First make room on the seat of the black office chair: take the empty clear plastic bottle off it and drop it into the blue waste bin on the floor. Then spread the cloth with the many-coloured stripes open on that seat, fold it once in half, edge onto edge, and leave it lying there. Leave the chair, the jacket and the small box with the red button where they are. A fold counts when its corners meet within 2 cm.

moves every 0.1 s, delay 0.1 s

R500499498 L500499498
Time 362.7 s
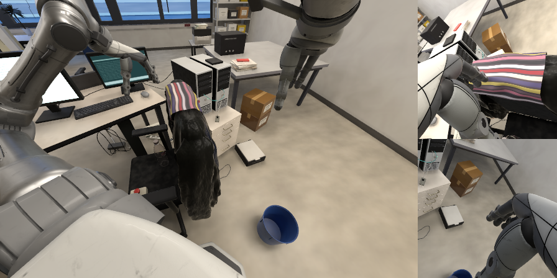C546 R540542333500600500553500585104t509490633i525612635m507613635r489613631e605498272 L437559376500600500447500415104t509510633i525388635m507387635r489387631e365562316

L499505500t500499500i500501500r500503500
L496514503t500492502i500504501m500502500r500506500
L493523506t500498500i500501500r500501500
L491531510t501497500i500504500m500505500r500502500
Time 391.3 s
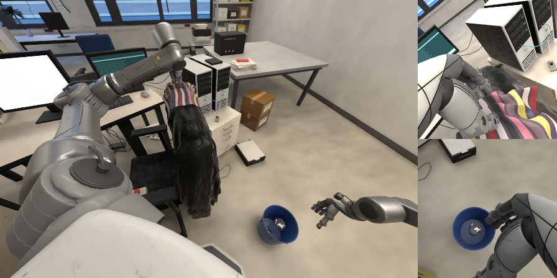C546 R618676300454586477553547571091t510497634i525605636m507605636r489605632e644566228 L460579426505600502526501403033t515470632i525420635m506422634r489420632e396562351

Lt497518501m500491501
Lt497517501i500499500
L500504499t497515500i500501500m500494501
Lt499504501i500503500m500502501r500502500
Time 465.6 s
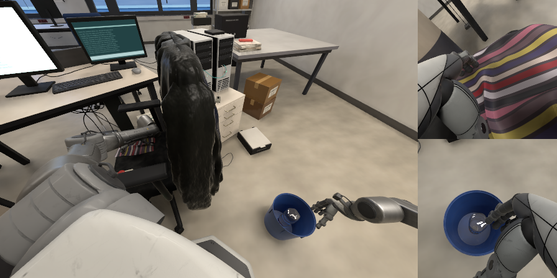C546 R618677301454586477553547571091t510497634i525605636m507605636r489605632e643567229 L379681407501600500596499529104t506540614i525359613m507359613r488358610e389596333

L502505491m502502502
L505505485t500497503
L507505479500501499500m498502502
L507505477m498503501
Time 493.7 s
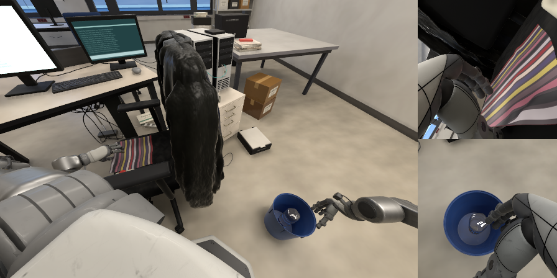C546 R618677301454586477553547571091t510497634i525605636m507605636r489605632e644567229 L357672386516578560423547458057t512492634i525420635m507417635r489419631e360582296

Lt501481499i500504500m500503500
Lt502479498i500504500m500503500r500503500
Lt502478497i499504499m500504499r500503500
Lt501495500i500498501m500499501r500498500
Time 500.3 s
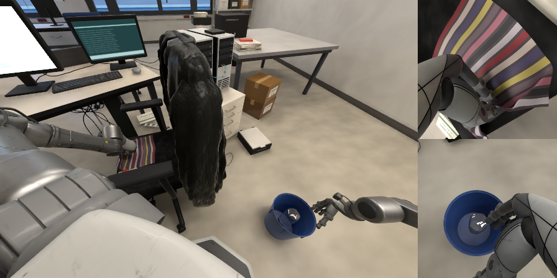C546 R618677301454586477553547571091t510497634i525605636m507605636r489605632e644567228 L366672388429569514431437464000t518456633i525446636m507446635r489449631e364558316

L512496503492500516500t501487495
L515497504492500516500t501487495
L518498505493500514500t501487495
L521498505495500508500t501487495
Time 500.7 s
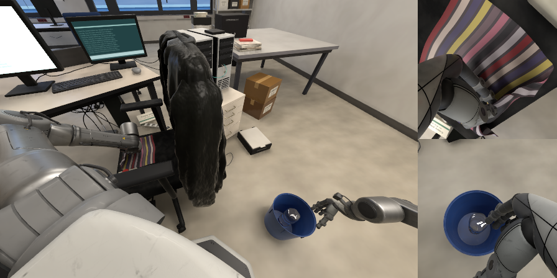C546 R618677301454586477553547571091t510497634i525605636m507605636r489605632e644567228 L370670390414551507449418473000t518456633i525446636m507446635r489449631e369567323

L519498505498499503500t501487495
L511499502t501487495
Lt501487495
Lt501487495
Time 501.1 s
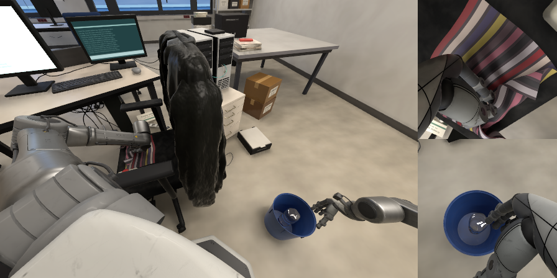C546 R618677301454586477553547571091t510497634i525605636m507605636r489605632e644567228 L377670392411545504455414477000t518456633i525446636m507446635r489449631e373573327

Lt501487495
Lt501487495
Lt501487495
Lt501487495
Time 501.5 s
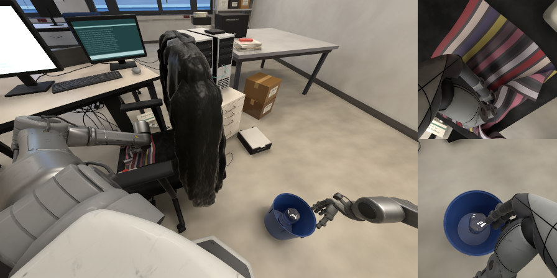C546 R618677301454586477553547571091t510497634i525605636m507605636r489605632e644567228 L377670392411545504455414477000t518456633i525446636m507446635r489449631e373573327

Lt501487495
Lt501487495
Lt501487495
Lt501487495
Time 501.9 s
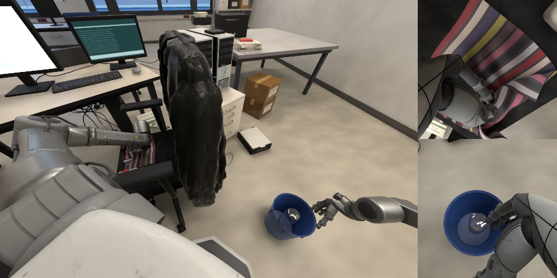C546 R618677301454586477553547571091t510497634i525605636m507605636r489605632e644567228 L377670392411545504455414477000t518456633i525446636m507446635r489449631e373573327

Lt501487495
Lt501487495
Lt501487495
Lt501487495
Lt501487495
L505499501500502500500t501487495
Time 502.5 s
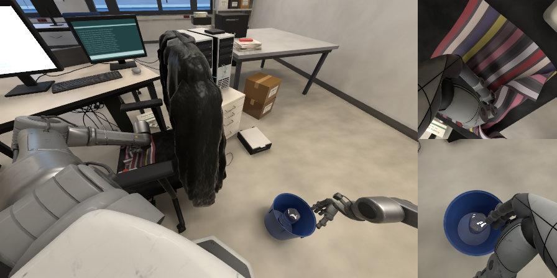C546 R618677301454586477553547571091t510497634i525605636m507605636r489605632e644567228 L377670392411545504455414477000t518456633i525446636m507446635r489449631e373573327

L512499503501505500500t501487495
L518499505501507499500t501487495
L522499505501507498500t501487495
L523500505501507498500t501487495
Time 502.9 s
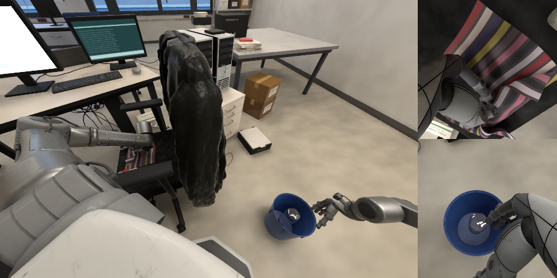C546 R618677301454586477553547571091t510497634i525605636m507605636r489605632e644567228 L382670394412546510453414479000t518456633i525446636m507446635r489449631e374574327

L521500506502507497500t501487495
L521500506502506495500t501487495
L522500505502505493500t501487495
L520500505503504493500t501487495
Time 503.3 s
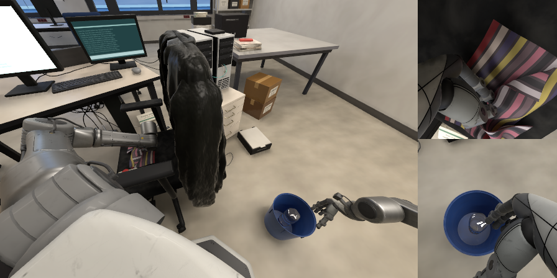C546 R618677301454586477553547571091t510497634i525605636m507605636r489605632e644567228 L392670397415550520447417482000t518456633i525446636m507447635r489449631e375576328

L518501505503503493500t501487495
L512501503501502495500t501487495
Lt501487495
Lt501487495
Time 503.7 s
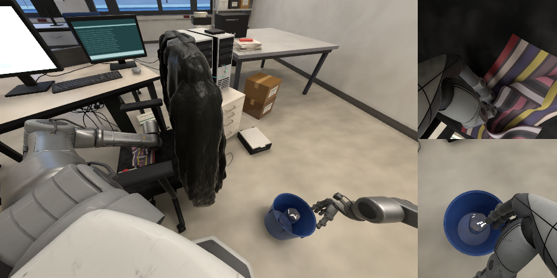C546 R618677301454586477553547571091t510497634i525605636m507605636r489605632e644567228 L399671399422557525439423483000t518456633i525446636m507447635r489449631e375577328

L500498499t501487495
Lt501487495
Lt501487495
Lt501487495
Lt501487495
Lt501487495e499508495
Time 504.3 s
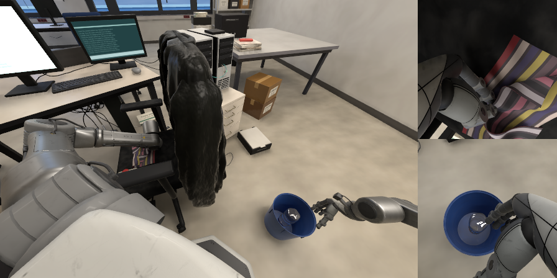C546 R618677301454586477553547571091t510497634i525605636m507605636r489605632e644567228 L400671399422557525438423483000t518456633i525446636m507447635r489449631e375577328

Lt501487495e499515492
L500500499t501487495e499520489
Lt501487495e500522489
Lt501487495
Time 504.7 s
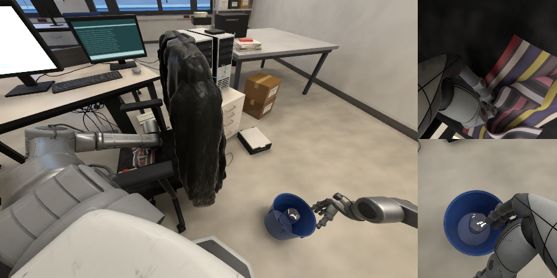C546 R618677301454586477553547571091t510497634i525605636m507605636r489605632e644567228 L400672399422557525438423483000t518456633i525446636m507447635r489449631e375583325

L499498499t501487495
Lt501487495
Lt501487495
Lt501487495
Lt501487495
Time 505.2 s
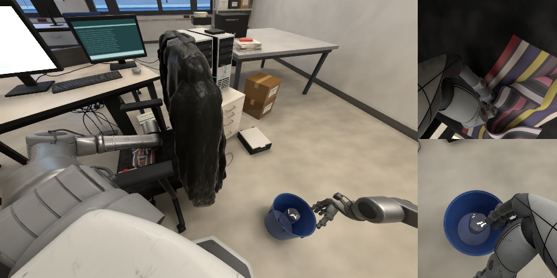C546 R618677301454586477553547571091t510497634i525605636m507605636r489605632e644567228 L399671399422557525438423483000t518456633i525446636m507447635r489449631e375585324

Lt501487495
L503499500501500499500t501487495
L506500501501500498500t501487495
L507500502501500498500t501487495
L506499502501500498500t501487495
L504498500t500491497i498508497m500501499r500497500
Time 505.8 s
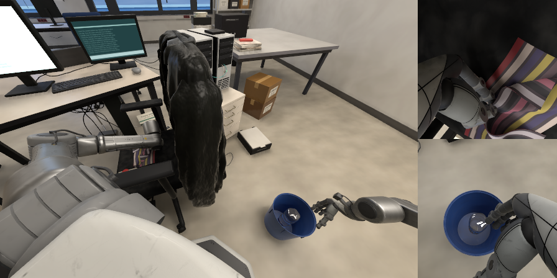C546 R618677301454586477553547571091t510497634i525605636m507605636r489605632e644567228 L401672400423558525437424482000t518456633i525446636m507447635r489449631e375586324

L501498499t500496499i499503498m500499499r500495500
L499497499t499504501i501491501m500492500r500492500
L498496499t500502501i500496499m500496500r500495500
L497496499t499505501i500494499m500493501r500494500
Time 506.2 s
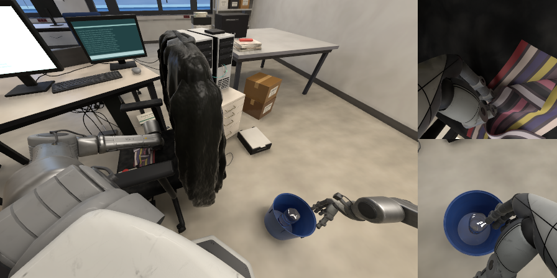C546 R618677301454586477553547571091t510497634i525605636m507605636r489605632e644567228 L402671400424559526436425482000t517456633i525443636m507443635r489444631e375586324

L497497498t500502501i500498500m500498501r500497500
L498497498t499505500i500495500m500495500r500495500
L498496499t500501500i500499500m500499500r500498500
L504493500t499504500i500497500m500496500r500496500
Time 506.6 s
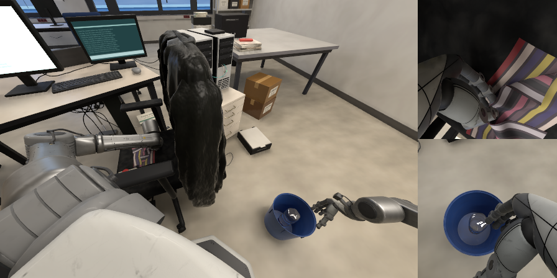C546 R618677301454586477553547571091t510497634i525605636m507605636r489605632e644567228 L401671400424559526436425482006t517460635i525438635m507438636r489438631e374585323

L511490500t500501500i500499500m500499500r500499500
L514486500t499504500i500496500m500496500r500496500
L513482500t500501500i500499500m500499500r500499500
L504475497500500499500t499504500i500497500m500497500r500496500
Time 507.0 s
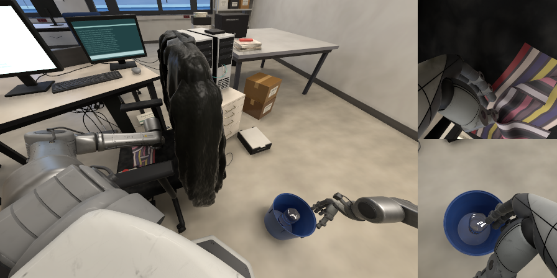C546 R618677301454586477553547571091t510497634i525605636m507605636r489605632e644567228 L405667400424559526436425482013t516464634i525435635m507434635r489434631e375583325

L495469493500499499500t500501500i500499500m500499500r500499500
L485471489500495497500t499504500i500496500m500496500r500496500
L479479485499489494500t500501500i500499500m500499500r500499500e485473487
L478489483499486492500t499504500i500496500m500497500r500496500e486477485
